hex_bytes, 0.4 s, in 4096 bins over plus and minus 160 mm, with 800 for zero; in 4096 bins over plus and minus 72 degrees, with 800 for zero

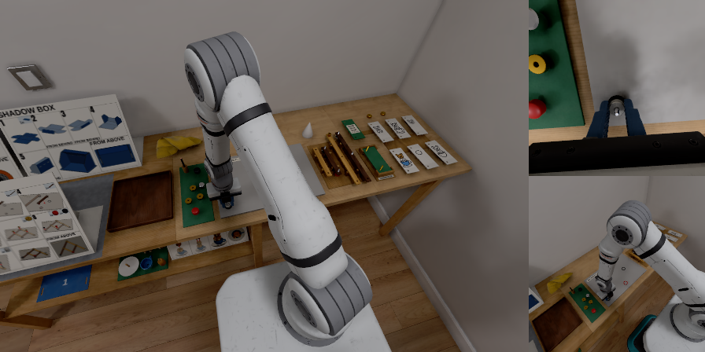R -138 770 452, 0 100 0, 97 0 26, 21. Base. Head -14 53. Camera 803, 0 80 60, 100 0 0

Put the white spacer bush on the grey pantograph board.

7FC7F9848800800800FE8800800800800800
